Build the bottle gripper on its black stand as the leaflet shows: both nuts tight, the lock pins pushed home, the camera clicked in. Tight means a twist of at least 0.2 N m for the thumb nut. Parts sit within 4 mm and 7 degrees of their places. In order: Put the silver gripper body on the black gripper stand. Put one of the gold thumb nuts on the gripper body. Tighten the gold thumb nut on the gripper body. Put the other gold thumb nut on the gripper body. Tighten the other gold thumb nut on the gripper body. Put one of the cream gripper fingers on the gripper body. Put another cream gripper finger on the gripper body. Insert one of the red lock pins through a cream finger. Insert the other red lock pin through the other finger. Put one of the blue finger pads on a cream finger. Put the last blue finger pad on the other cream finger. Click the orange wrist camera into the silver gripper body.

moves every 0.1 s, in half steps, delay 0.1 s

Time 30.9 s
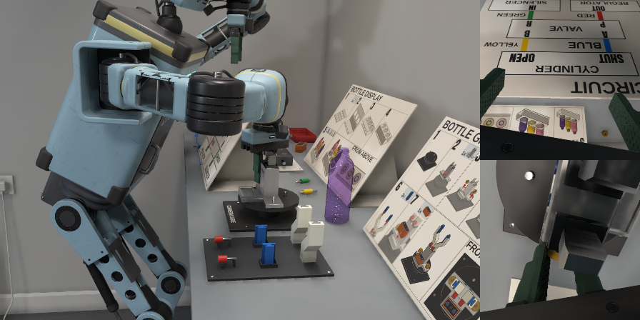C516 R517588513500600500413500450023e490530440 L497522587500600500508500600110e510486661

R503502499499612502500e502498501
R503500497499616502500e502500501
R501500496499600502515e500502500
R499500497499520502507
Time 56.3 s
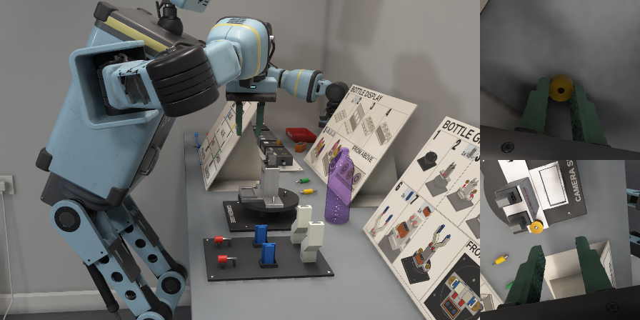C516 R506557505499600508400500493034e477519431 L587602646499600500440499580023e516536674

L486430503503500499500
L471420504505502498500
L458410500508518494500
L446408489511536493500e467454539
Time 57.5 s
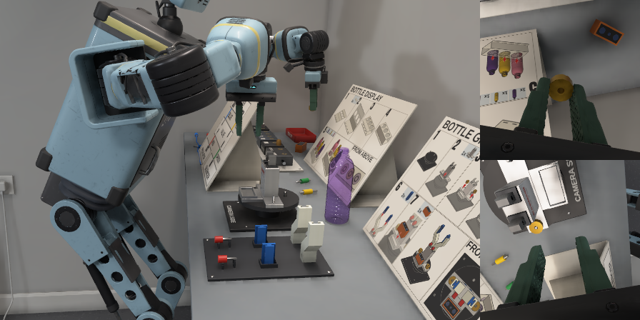C516 R506557505499600508400500493034e477519431 L562558619508599512535486593023e514515675

L483478392499554510500e540486429
L488482392495550509500e536490428
L491486388495544509500e534492423
L492488385493542508500e533492414
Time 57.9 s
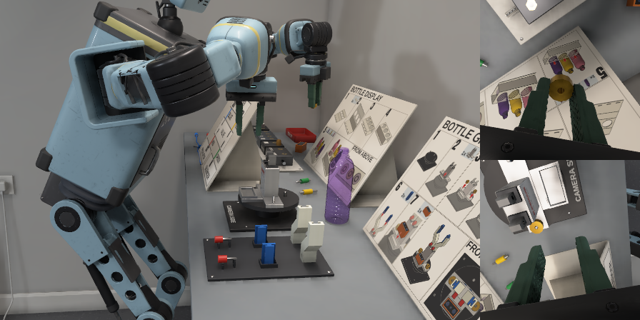C516 R506557505499600508400500493034e477519431 L560554598505600508565490576023e520512663

L497488384494538506500e528494410
L500484387494532504500e522494408
L499484391494524504500e517494406
L496484399494516504500e510490412
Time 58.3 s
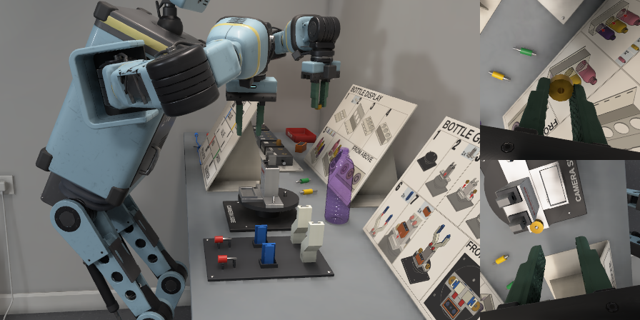C516 R506557505499600508400500493034e477519431 L558551571501600503583498555023e527511638

L495480420495508502500
L492486446
L495488473
hold
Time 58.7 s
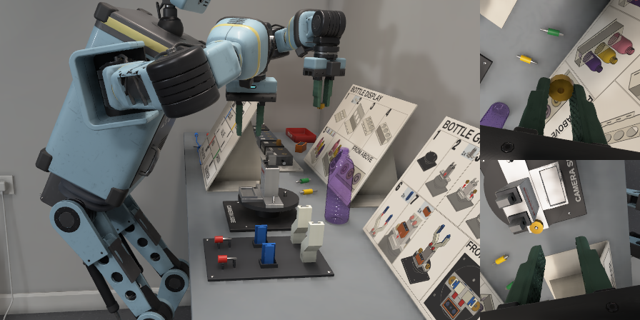C516 R506557505499600508400500493034e477519431 L557547558500600501585500552023e527509627

hold
hold
hold
B498497500
B496492500
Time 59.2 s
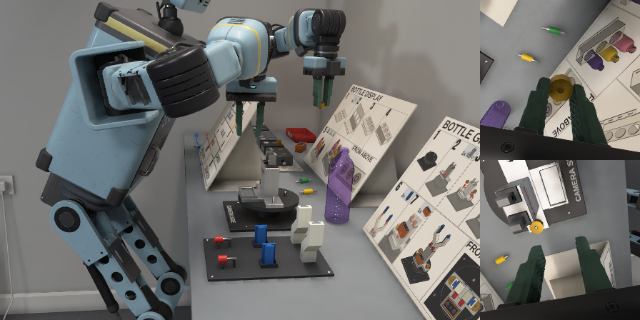C516 R506557505499600508400500493034e477519431 L557547558500600501585500552023e527509626

B493487500
B490482500
B487477499
B484473499
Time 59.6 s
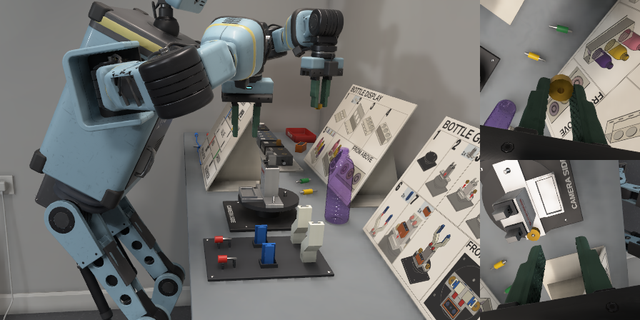C516 R502557500499600508400500493034e472519424 L553547552500600500585500552023e522509619

B482470500
B481467500
B480465499
B480464499
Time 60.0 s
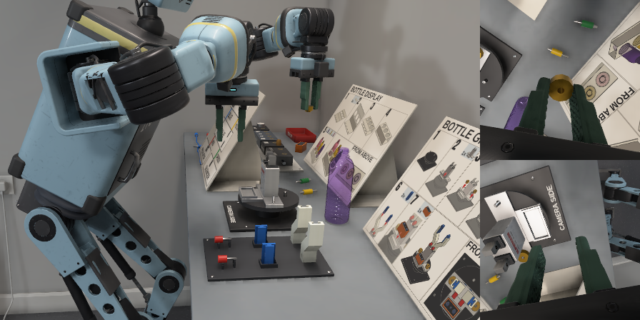C516 R493557487499600508400500493034e462519411 L544547539500600501585500552023e513509606

B479463500
B479463500
B480465499
B482468499
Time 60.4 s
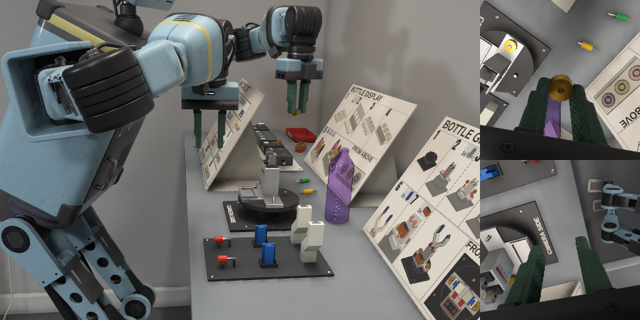C516 R482557471499600508400500493034e452519396 L533547523500600501586500552023e502509591

B484471500
B485474500
B487478500
B490483500
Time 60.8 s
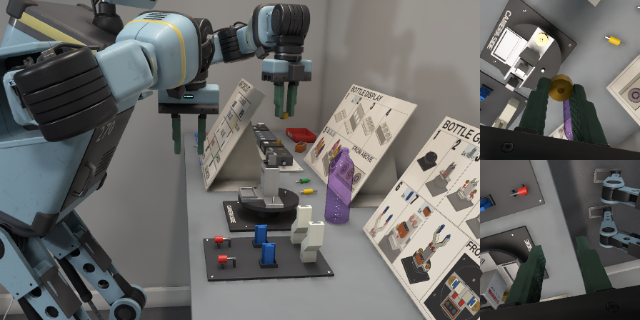C516 R475557461499600508400500493034e446519387 L526547513500600501586500552023e497509582

B494488500
B497493499
hold
hold
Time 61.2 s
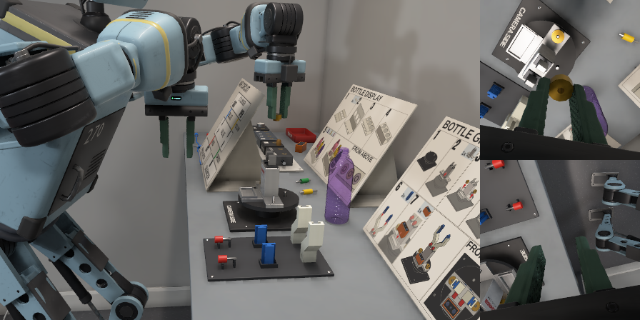C516 R471557455499600508400500493034e442519381 L522547507500600501586499552023e493509576

hold
hold
hold
L504508484497500497500
